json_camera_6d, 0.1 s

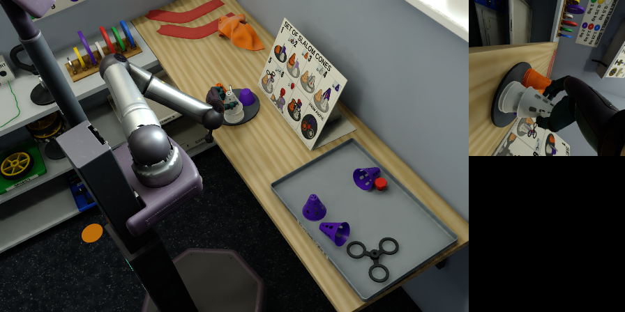R -22 -211 1935, 66 -23 72, -73 -45 52, 43, tips 15 14 124, 23 75 125, 7 70 126, -10 41 61, -21 40 55. Base. Camera 1434, -16 -63 -76
{"arm": {"position": [-0.022, -0.211, 1.935], "rotation": [-0.203, 0.863, 0.463, -0.726, -0.450, 0.520], "gripper": 0.043, "thumb": [0.015, 0.014, 0.124], "index": [0.023, 0.075, 0.125], "middle": [0.007, 0.070, 0.126], "ring": [-0.010, 0.041, 0.061], "little": [-0.021, 0.040, 0.055]}, "base": [0.000, 0.000, 0.000]}

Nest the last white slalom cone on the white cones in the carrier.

{"arm": {"position": [-0.020, -0.201, 1.948], "rotation": [-0.203, 0.863, 0.463, -0.726, -0.450, 0.520], "gripper": 0.028, "thumb": [0.015, 0.019, 0.124], "index": [0.023, 0.073, 0.125], "middle": [0.007, 0.066, 0.125], "ring": [-0.010, 0.041, 0.061], "little": [-0.021, 0.041, 0.055]}, "base": [0.000, 0.000, 0.000]}
